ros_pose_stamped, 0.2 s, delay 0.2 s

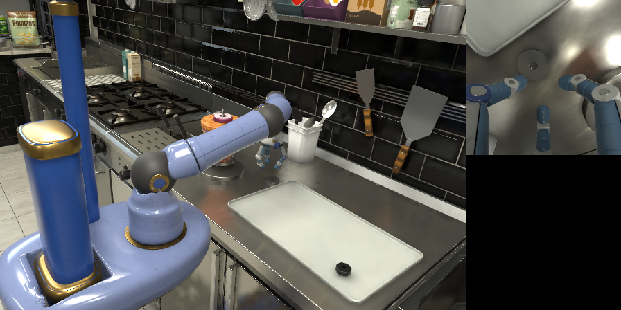R 628 158 65, 0 1 -100, -45 89 0, 46, tips 0 -32 147, 26 15 146, -27 15 147. Base. Camera -312 -729 673, 59 69 -41, 78 -63 6
pose: {position: {x: 0.6284, y: 0.1583, z: 0.0646}, orientation: {x: -0.230, y: 0.973, z: 0.002, w: 0.002}}
gripper: {position: 0.0465}
thumb: {thumb_x: 0.0000, thumb_y: -0.0325, thumb_z: 0.1467}
index: {index_x: 0.0265, index_y: 0.0153, index_z: 0.1465}
middle: {middle_x: -0.0267, middle_y: 0.0151, middle_z: 0.1466}
base: {forward: 0.0000, left: 0.0000, turn_left: 0.000}

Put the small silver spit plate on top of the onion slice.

pose: {position: {x: 0.6313, y: 0.1331, z: 0.0579}, orientation: {x: -0.396, y: 0.918, z: 0.001, w: 0.000}}
gripper: {position: 0.0637}
thumb: {thumb_x: 0.0000, thumb_y: -0.0397, thumb_z: 0.1467}
index: {index_x: 0.0343, index_y: 0.0203, index_z: 0.1463}
middle: {middle_x: -0.0346, middle_y: 0.0201, middle_z: 0.1465}
base: {forward: 0.0000, left: 0.0003, turn_left: 0.000}
